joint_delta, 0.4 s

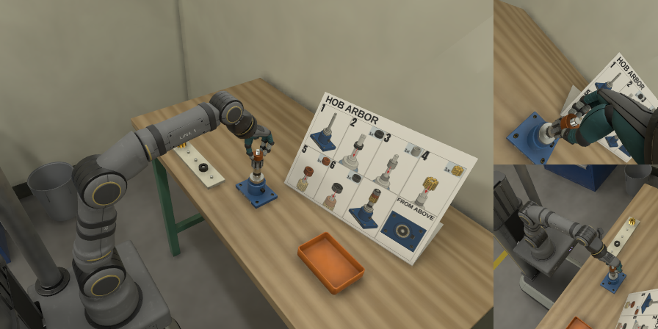R joints 2 7 3 78 -1 59 1, 536 18 152, 0 0 -100, 100 0 0, 24, tips 13 21 104, 20 56 105, 5 58 105. Torso joints 349. Base. Camera 60 -607 781, 44 62 -65, 82 -57 1

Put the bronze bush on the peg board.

R499513500444499542500485t500509498i499495499m500495499
